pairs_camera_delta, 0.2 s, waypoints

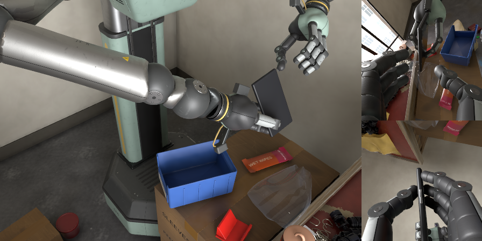R 207 3 754, 82 19 55, -50 -25 83, 2, tips 0 -12 143, 23 8 146, 0 8 146, -23 8 146. L 261 -132 767, -44 87 -24, -59 -7 81, 39, tips 0 29 145, 23 -28 147, 0 -28 147, -23 -28 147. Camera 711, -1 -74 -67

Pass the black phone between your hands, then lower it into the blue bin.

R: position x=+2 y=-4 z=+1 rotation rx=-3.5 ry=-0.5 rz=-2.4 grip=-2 thumb thumb_x=+0 thumb_y=+25 thumb_z=-14 index index_x=+0 index_y=-17 index_z=-8 middle middle_x=+0 middle_y=-18 middle_z=-9 ring ring_x=+0 ring_y=-18 ring_z=-9 | L: position x=+0 y=+0 z=+0 grip=+1 thumb thumb_x=+0 thumb_y=+0 thumb_z=+0 index index_x=+0 index_y=-1 index_z=+0 middle middle_x=+0 middle_y=-1 middle_z=+0 ring ring_x=+0 ring_y=-1 ring_z=+0
